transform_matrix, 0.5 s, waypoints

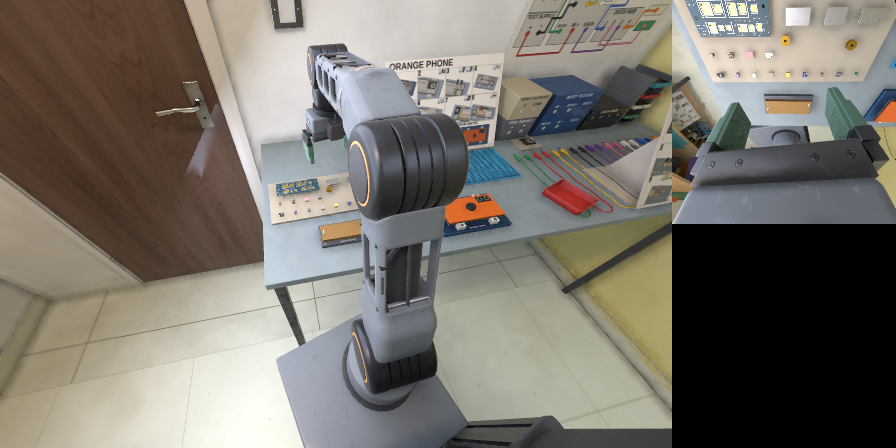R 492 -102 180, 0 0 -100, -7 -100 0, 94. Base. Head -27 51. Camera 8 131 545, 56 -29 -77, -46 -89 0
matrix: 0.997 -0.071 0.003 0.492 -0.071 -0.997 0.001 -0.102 0.003 -0.001 -1.000 0.180; gripper: 0.094
base: 0.000 0.000 0.000
head: -0.478 0.882

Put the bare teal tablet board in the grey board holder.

matrix: 0.963 0.269 0.005 0.525 0.269 -0.963 0.004 -0.078 0.006 -0.002 -1.000 0.156
head: -0.476 0.880
